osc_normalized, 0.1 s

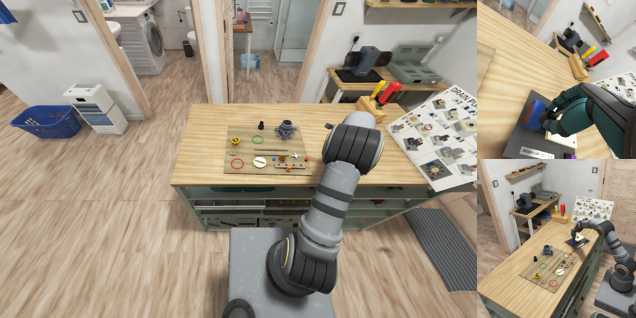R 540 -301 113, 1 0 -100, 76 -65 0, 15, tips 13 25 105, 20 52 105, 5 52 106. Base. Head 0 53. Camera 14 158 678, 60 0 -80, 0 -100 0

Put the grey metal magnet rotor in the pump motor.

[-0.007, -0.098, -0.011, 0.003, 0.005, -0.004, 0.99, 0.000, 0.007, -0.006, -0.006, -0.006, -0.001, 0.000, -0.006, 0.000, 0.000, 0.000, 0.000, 0.000, 0.000]
